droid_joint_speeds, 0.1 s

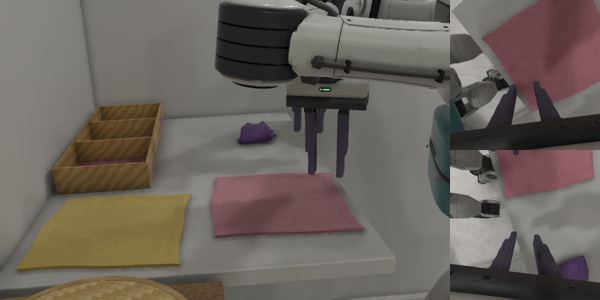R joints 94 53 -84 124 -81 91 -15, 366 -178 74, 0 9 -100, 100 -6 0, 37. L joints 97 19 -90 120 97 -84 8, 309 5 55, 0 -9 -100, 100 -5 0, 37. Torso joints 254. Base. Camera 232 795 373, 30 -89 -34, -95 -30 -5

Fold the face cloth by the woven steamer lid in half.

[0.00, 0.01, 0.00, 0.00, 0.00, 0.00, -0.01, 0.71, 0.00, -0.01, 0.00, -0.01, 0.00, 0.00, 0.00, 0.71, 0.000, -0.041, -0.002, 0.59]
